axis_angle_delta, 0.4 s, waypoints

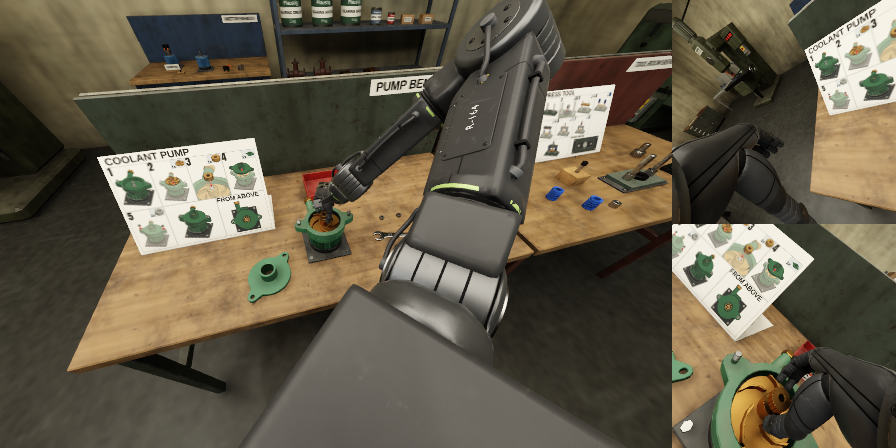R 389 -429 132, 5 8 -100, 88 -47 0, 39, tips 12 13 105, 20 65 105, 5 64 105, -8 33 52, -18 33 47. L 559 103 305, 0 0 -100, -100 0 0, 81, tips 13 10 103, 18 -89 104, 3 -90 105, -11 -90 102, -24 -88 86. Base. Head -56 48. Camera 98 -66 598, 38 -56 -74, -83 -56 0

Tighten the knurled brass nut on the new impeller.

right position: 0.0 0.1 0.1; rotation: -0.11 0.00 0.99 56.7; gripper: 3.8; thumb: 0.0 0.1 0.0; index: -0.1 0.1 0.0; middle: 0.0 0.1 0.0; ring: 0.0 0.0 0.3; little: 0.0 -0.1 0.3
left position: 0.0 0.0 0.0; rotation: 0.57 0.82 0.01 0.1
base: 0.0 0.0 0.0
head: 0.1 0.0
